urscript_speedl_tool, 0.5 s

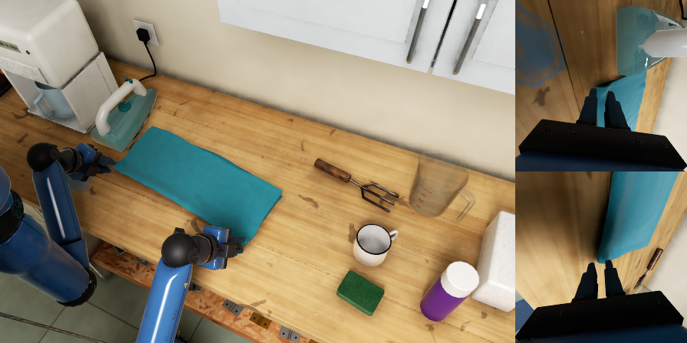R -109 958 464, 44 79 43, 17 -54 82, 18. L -500 953 731, 32 81 49, 59 -57 57, 18. Camera 1001, -5 81 58, 100 6 0

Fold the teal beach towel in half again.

speedl(in_tool([0.000, 0.001, -0.003, 0.00, 0.00, 0.00]), a=5) # right
rq_move(206) # right
speedl(in_tool([0.002, 0.002, -0.002, 0.00, 0.00, 0.00]), a=5) # left
rq_move(206) # left
